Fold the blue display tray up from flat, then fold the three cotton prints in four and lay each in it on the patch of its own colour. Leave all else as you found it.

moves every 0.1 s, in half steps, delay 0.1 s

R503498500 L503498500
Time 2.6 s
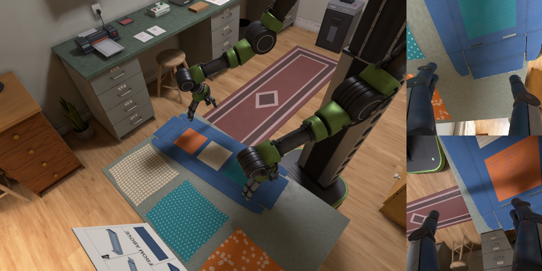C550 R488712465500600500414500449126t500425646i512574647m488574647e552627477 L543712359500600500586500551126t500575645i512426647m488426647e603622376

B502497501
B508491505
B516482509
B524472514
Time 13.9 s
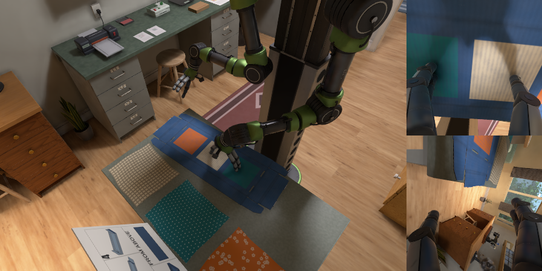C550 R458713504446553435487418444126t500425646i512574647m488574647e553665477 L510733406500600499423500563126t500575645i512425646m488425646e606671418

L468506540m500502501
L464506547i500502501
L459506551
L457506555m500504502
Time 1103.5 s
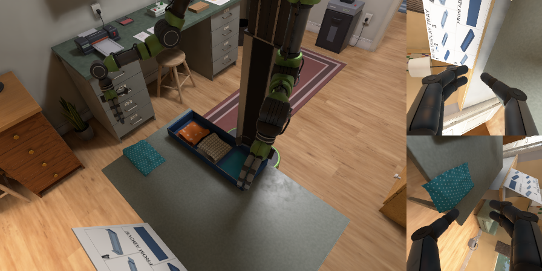C550 R393697443540554426524416452054t500464646i512535647m488535647e448634516 L525668335454544423520590539022t500520646i512481647m488481647e570652454

R480492483496468498500 L575476431493484498500
R481494484496470498500 L572478436494484500500
R485496489497478500500 L552484453
hold
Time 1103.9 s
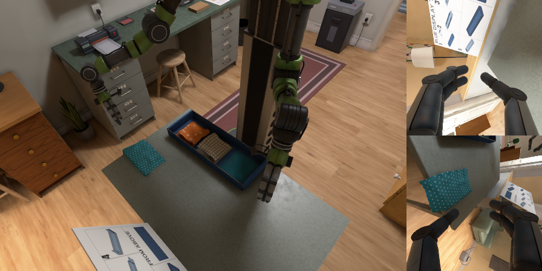C550 R391695441552551432531414459054t500464646i512535647m488535647e437624511 L537664324461542418517591538022t500520646i512481647m488481647e569651448

L510496494499496498500
hold
hold
hold
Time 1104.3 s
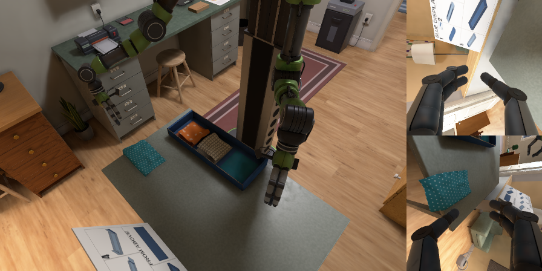C550 R391695441553552433532414459054t500464646i512535647m488535647e436623510 L538663323462542417517591538022t500520646i512481647m488481647e569651447

R494508500 L497504503
R494516500e518520487 L497512503e501506473
R496528501e518534487 L498526504e499520474
R496542501e519552489 L498540504e499536474
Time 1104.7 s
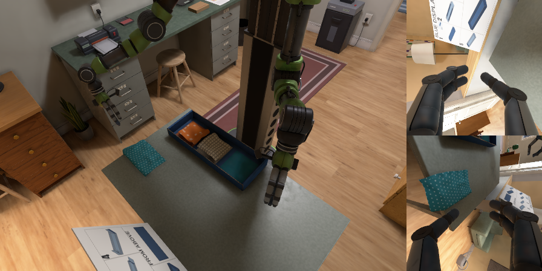C550 R391696440553552433532414459054t500464646i512535647m488535647e436624510 L538665323462542417517591538022t500520646i512481647m488481647e569653447

R496556501e518560487 L498554504e499546474
R496570501e514560486 L498566504e501552476
R496570501e514562486 L498566504e501554476
R497566500e517566486 L498562504e501554476
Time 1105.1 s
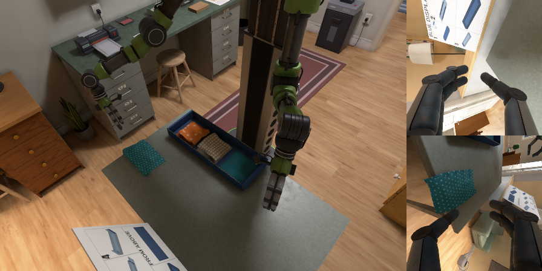C550 R391707441553552433532414459054t500464646i512535647m488535647e435631510 L538675323462542417517591538022t500520646i512481647m488481647e569661447

R496562501e519568489 L498558504e499554474
R496562501e519568489 L498558504e499552474
R496562501e518566487 L498558504e499552474
R496560501e519568489 L498554504e499552474
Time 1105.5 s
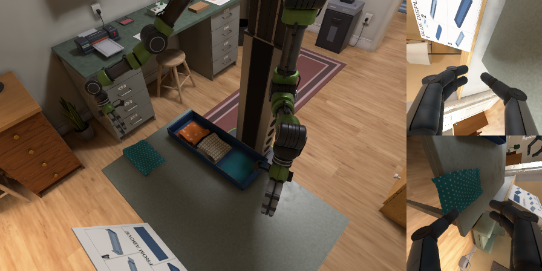C550 R391715441553552433532414459054t500464646i512535647m488535647e435640510 L538684323462542417517591538022t500520646i512481647m488481647e569670447

R496558501e519568489 L498554504e499552474
R497560500e519568489 L498554504e499552474
R497560500e519566489 L498556504e499552474
R497558500e518566490 L498554504e499552474
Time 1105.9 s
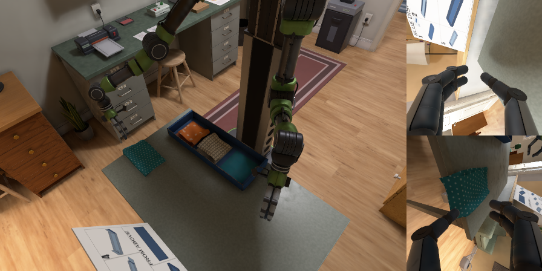C550 R391724441553552433532414459054t500464646i512535647m488535647e436649510 L538692323462542417517591538022t500520646i512481647m488481647e569678447

R496556501e518566490 L498552504e499552474
R496556501e518566490 L497554503e499552474
R496556501e518566490 L497552503e499552474
R494556500e518566490 L497552503e499552474
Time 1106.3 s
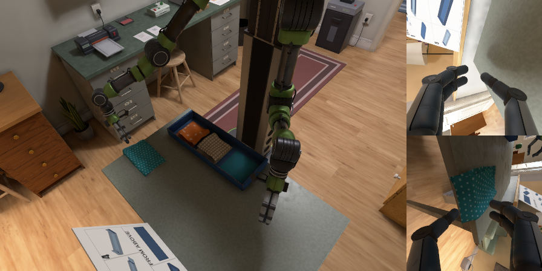C550 R391732441553552433532414459054t500464646i512535647m488535647e436657510 L538701323462542417517591538022t500520646i512481647m488481647e569687447

R494550500e522572492 L498546504e499552474
R496538501e523566493 L498534504e499544472
R496524501e523548493 L500520503e499528474
hold
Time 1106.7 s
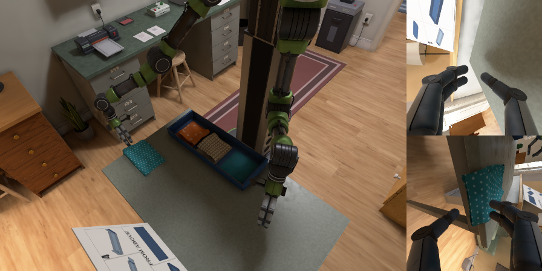C550 R391738441553552433532414459054t500464646i512535647m488535647e437666510 L538707323462542417517591538022t500520646i512481647m488481647e569694446

hold
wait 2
R499506498
R502506496
R506506492
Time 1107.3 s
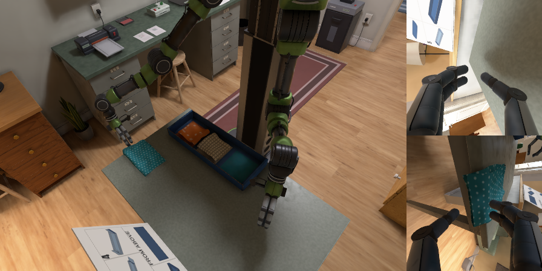C550 R391738441553552433532414459054t500464646i512535647m488535647e437667510 L538707323462542417517591538022t500520646i512481647m488481647e569695446

R507504489
R507504489
R507506489
R508506491
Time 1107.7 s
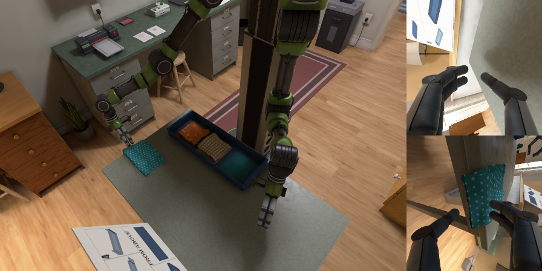C550 R393738439553552433532414459054t500464646i512535647m488535647e438668509 L538707323462542417517591538022t500520646i512481647m488481647e569695446

R509506489
R509504489
R508502488497500500500
R507502489
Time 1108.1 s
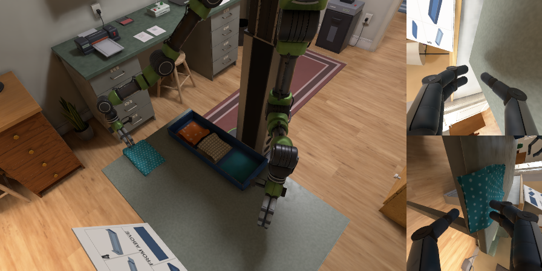C550 R394739437553552433532414459054t500464646i512535647m488535647e440669509 L538707323462542417517591538022t500520646i512481647m488481647e569695446

R508502491
R508502491
R508500491
R508498491
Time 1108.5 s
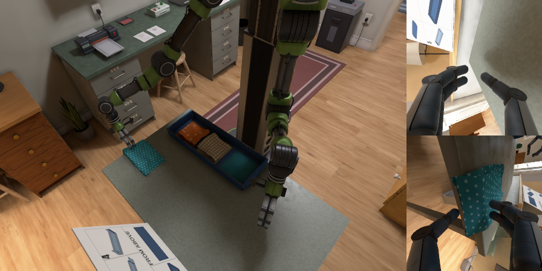C550 R396738435553551432532414460054t500464646i512535647m488535647e441670509 L538707323462542417517591538022t500520646i512481647m488481647e569695446

R506496492
R503492495
R502490496
R500488500
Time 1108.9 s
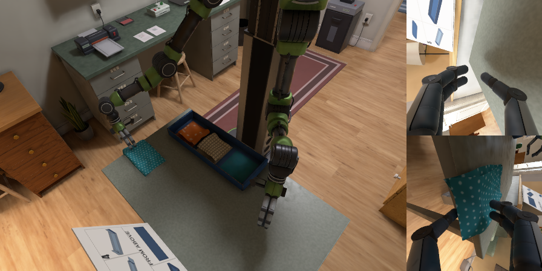C550 R397737434553551432532414460054t500464646i512535647m488535647e442671509 L538707323462542417517591538022t500520646i512481647m488481647e569695446

R498488501
R497488505
R495490504
R494488505
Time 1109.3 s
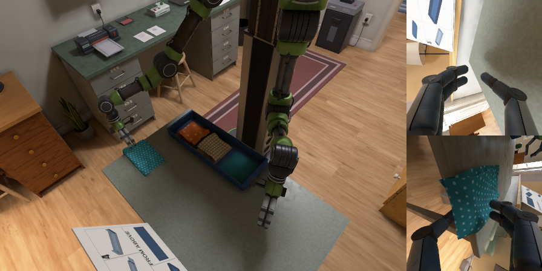C550 R397735434553551432532414460054t500464646i512535647m488535647e443672509 L538707323462542417517591538022t500520646i512481647m488481647e569695446

R495488504
R494488505
R495488504
R495488504 L498500504
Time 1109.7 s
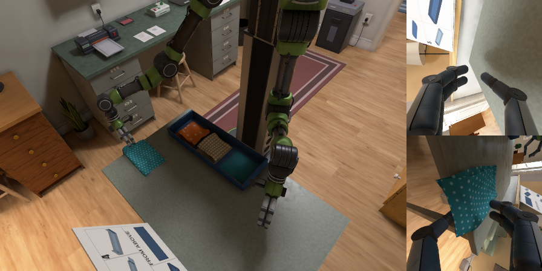C550 R397732434553551432532414460054t500464646i512535647m488535647e443672510 L538707323462542417517591538022t500520646i512481647m488481647e569695446

R495488504
R495486504
R497488503
R497488503
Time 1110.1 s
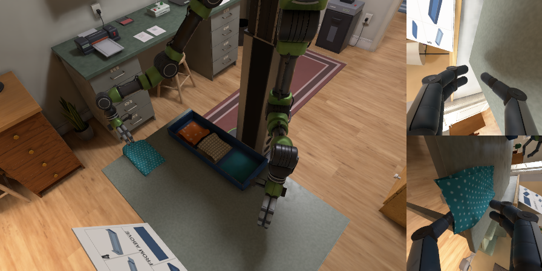C550 R396730435553551432532414460054t500464646i512535647m488535647e444672510 L538707323462542417517591538022t500520646i512481647m488481647e569695446

hold
hold
hold
hold
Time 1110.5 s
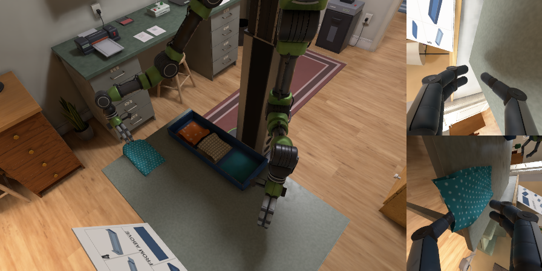C550 R396729435553551432532414460054t500464646i512535647m488535647e444673510 L538707323462542417517591538022t500520646i512481647m488481647e569695446

R491504508t500495500i500505500m500505500
R483506514502500499500
R477512519
R474516519
R476522518
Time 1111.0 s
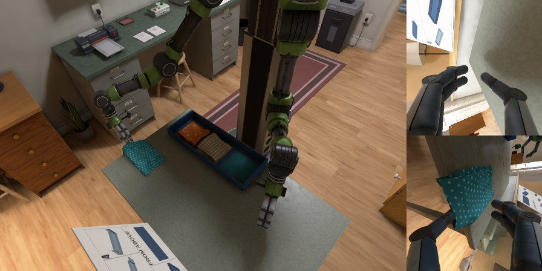C550 R393730437554551433531414460063t500459646i512540647m488540647e441671510 L538707323462542417517591538022t500520646i512481647m488481647e569695446

R476522515
R481528508
R484532503
R489534496
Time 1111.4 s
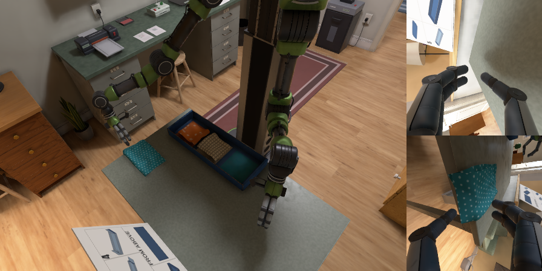C550 R391733439554551433531414460064t500459646i512540647m488540647e437667510 L538707323462542417517591538022t500520646i512481647m488481647e569695446

R491536492501500502500
R496534485
R499532483
hold
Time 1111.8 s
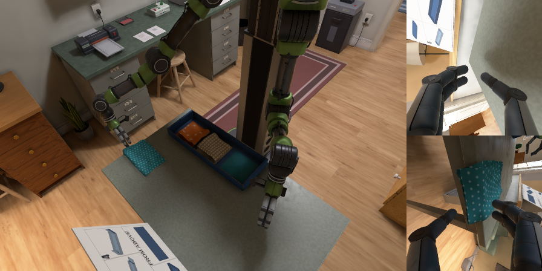C550 R390738437554551433532414460064t500459646i512540647m488540647e434662507 L538707323462542417517591538022t500520646i512481647m488481647e569695446

R498514491
hold
hold
hold
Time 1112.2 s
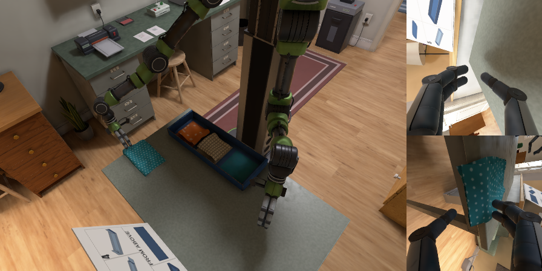C550 R391739436553552433532414459064t500459646i512540647m488540647e433661506 L538707323462542417517591538022t500520646i512481647m488481647e569695446

hold
R497506497
R501506492
R504506489498500501500
R505506488
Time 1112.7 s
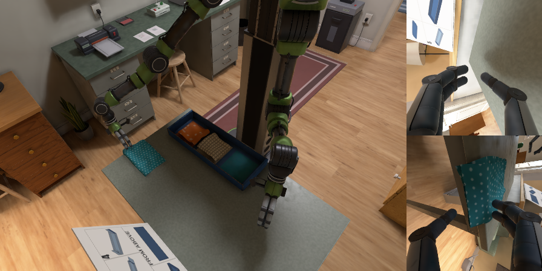C550 R391739435553552433532414459064t500459646i512540647m488540647e433661505 L538707323462542417517591538022t500520646i512481647m488481647e569695446

R505506488
R504504486
R504504486
R505504488
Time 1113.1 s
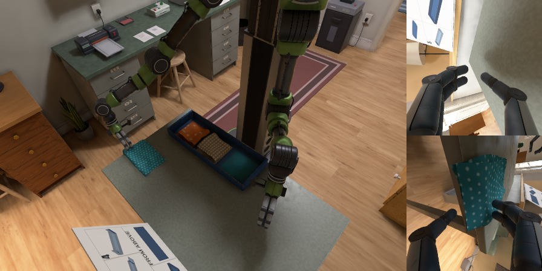C550 R393739433553552433532414460064t500459646i512540647m488540647e435662505 L538707323462542417517591538022t500520646i512481647m488481647e569695446

R505504488
R505504488
R505504488
R505504488
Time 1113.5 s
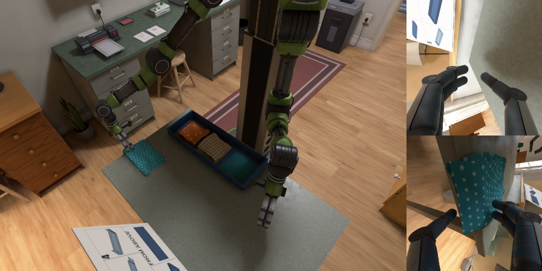C550 R394739430553552433532414460064t500459646i512540647m488540647e436663504 L538707323462542417517591538022t500520646i512481647m488481647e569695446

R507504489
R507504489
R504500492499500498500
R500496494
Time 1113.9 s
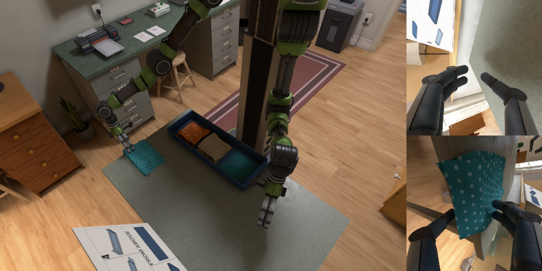C550 R395739429553552433532414460064t500459646i512540647m488540647e437664504 L538707323462542417517591538022t500520646i512481647m488481647e569695446

R497492500
R495490504
R494490508
R492490509
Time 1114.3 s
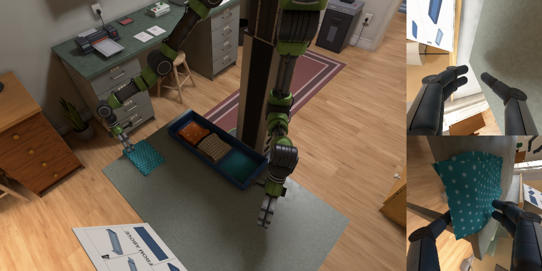C550 R395737429553551432532414460064t500459646i512540647m488540647e438665504 L538707323462542417517591538022t500520646i512481647m488481647e569695446

R495490510
R495490510
R496490508
R496488508
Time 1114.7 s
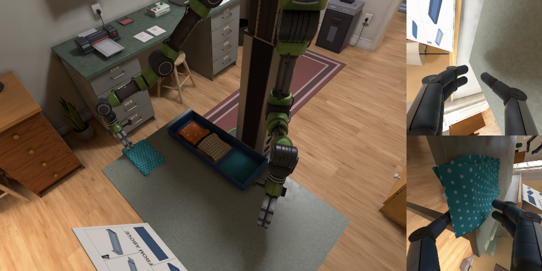C550 R395735430553551433532414460064t500459646i512540647m488540647e439667506 L538707323462542417517591538022t500520646i512481647m488481647e569695446

R498488507
R501488507
R502488506
R504488507
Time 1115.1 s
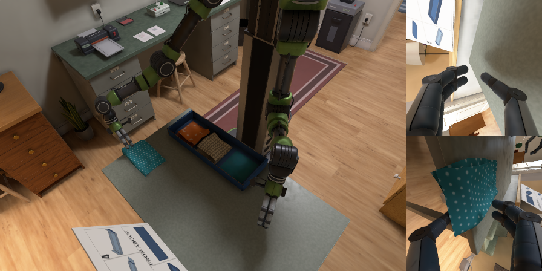C550 R395733431553551433532414460064t500459646i512540647m488540647e441669507 L538707323462542417517591538022t500520646i512481647m488481647e569695446

R504488507
R504490507
R504490507
R504488507
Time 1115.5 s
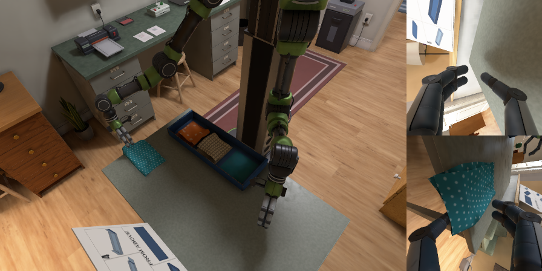C550 R396731432553551432532414460064t500459646i512540647m488540647e442671508 L538707323462542417517591538022t500520646i512481647m488481647e569695446

R504488507
R504488507
R504490507
R502488506
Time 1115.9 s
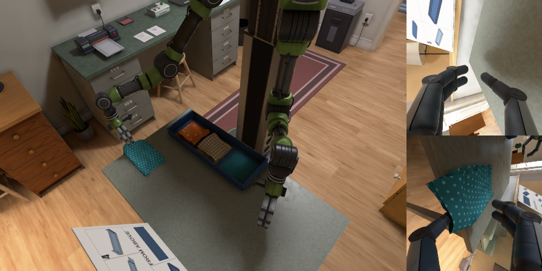C550 R397729433553551432532414460064t500459646i512540647m488540647e444673509 L538707323462542417517591538022t500520646i512481647m488481647e569695446

R504490505
hold
hold
hold
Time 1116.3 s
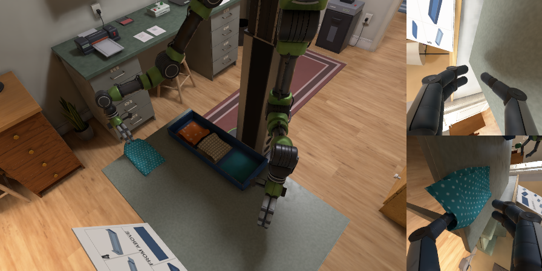C550 R398727433553551432532414460064t500459646i512540647m488540647e445674510 L538707323462542417517591538022t500520646i512481647m488481647e569695446

hold
R498502507
R500502513500498500500
R503502516
R506502516
R506502516
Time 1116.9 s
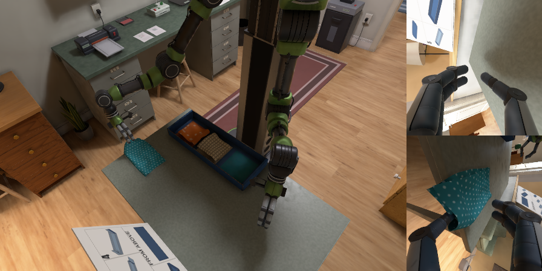C550 R398727435554551433532414460064t500459646i512540647m488540647e446675511 L538707323462542417517591538022t500520646i512481647m488481647e569695446

R507502515
R510504515
R512504511
R509502508
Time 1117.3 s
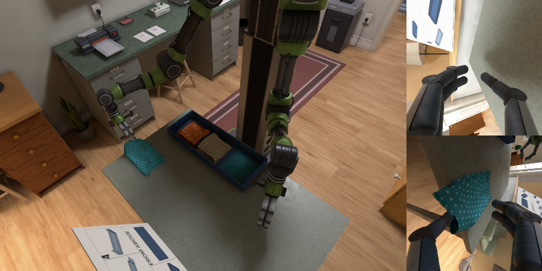C550 R400727437554551433532414460064t500459646i512540647m488540647e448677513 L538707323462542417517591538022t500520646i512481647m488481647e569695446

hold
hold
hold
hold
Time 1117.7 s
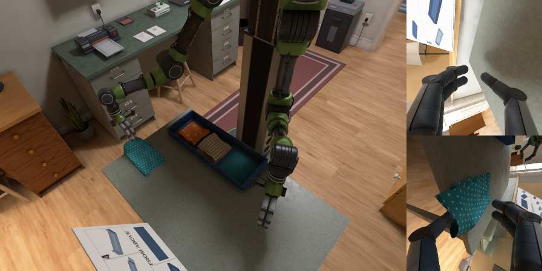C550 R401727438554551433532414460064t500459646i512540647m488540647e449677513 L538707323462542417517591538022t500520646i512481647m488481647e569695446

R498502501
R499498498502500499500
R498496494
R498494491
R498494491
R499494493
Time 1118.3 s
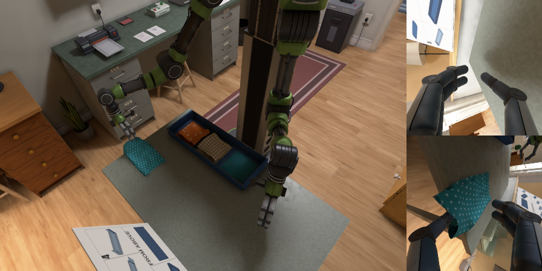C550 R400726436554552433532414459064t500459646i512540647m488540647e448677512 L538707323462542417517591538022t500520646i512481647m488481647e569695446

R499494493
R499496490
R498498488500502500500
R498498488
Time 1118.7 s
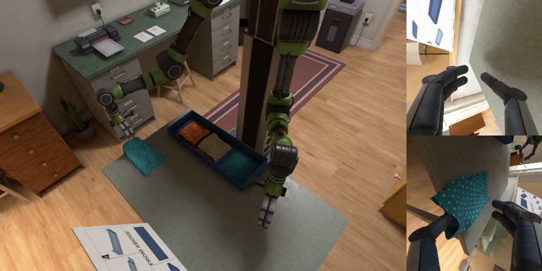C550 R401725435554552433532414459064t500459646i512540647m488540647e448676511 L538707323462542417517591538022t500520646i512481647m488481647e569695446

R498500491
R499500496
hold
hold
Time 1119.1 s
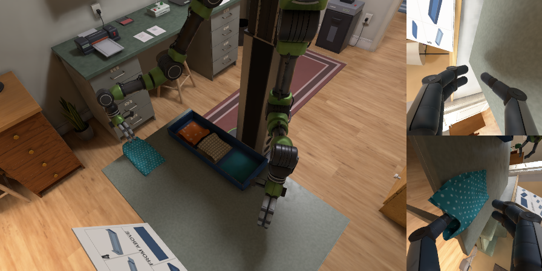C550 R401725433553552433531414459064t500459646i512540647m488540647e448676511 L538707323462542417517591538022t500520646i512481647m488481647e569695446

hold
R498504504t500504500i500496500m500496500
R498506504t500512500i500488500m500488500
R497508505t500512500i500488500m500488500
R497510505t500512500i500488500m500488500
R494510505t500513500i500488500m500487500
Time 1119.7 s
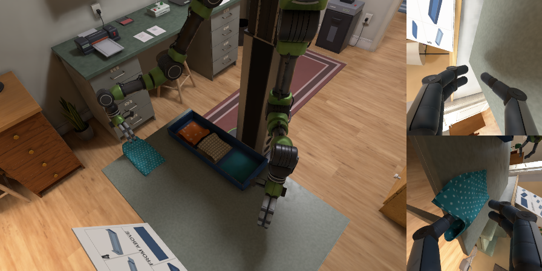C550 R400725434553552433531414459040t500471646i512528647m488528647e448676511 L538707323462542417517591538022t500520646i512481647m488481647e569695446

R494510505t500513500i500488500m500487500
R494510505t500504499i500497499m500497499
R497510505t500513495i500490497m500489497
R497510505t500503499i500498499m500497499
